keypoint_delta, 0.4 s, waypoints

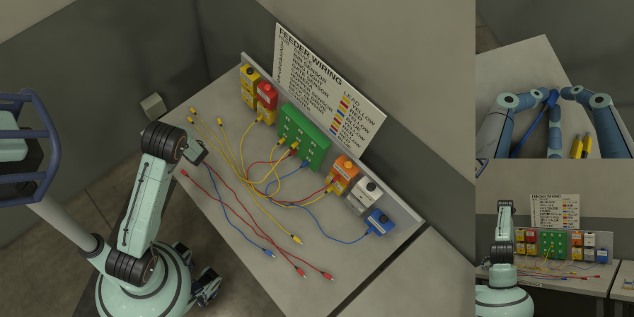R -360 1323 703, -58 50 64, 47 -43 77, 20, tips 0 -18 146, 16 9 146, -16 9 146. Base. Camera 1343, -5 92 40, 100 5 0

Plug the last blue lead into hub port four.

R501502501508491513488509483t500517492i479488488m520488488 B500500500
